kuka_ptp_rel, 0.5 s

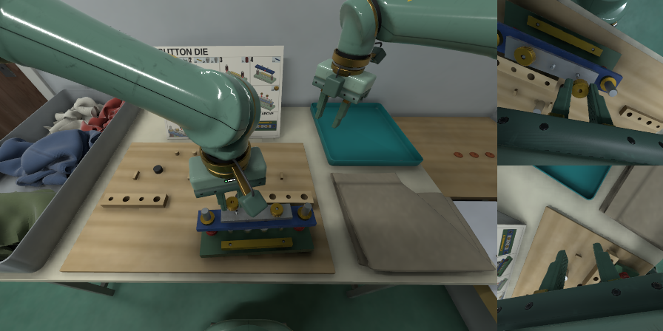R joints 119 32 -109 79 -104 101 -119, 579 -202 198, 0 0 -100, -74 -67 0, 39. L joints 128 15 -111 121 129 -78 132, 361 31 161, 0 0 -100, -23 97 0, 23. Torso joints 267. Base. Head 0 50. Camera 172 -1 498, 64 0 -77, 0 -100 0

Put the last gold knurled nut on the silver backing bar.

R: PTP_REL {A1 0.02, A2 0.11, A3 0.01, A4 0.12, A5 -0.01, A6 -0.02, A7 0.02}
L: PTP_REL {A1 0.54, A2 -1.31, A3 -0.25, A4 0.02, A5 0.15, A6 0.99, A7 3.09}
L: GRIP(0.0)
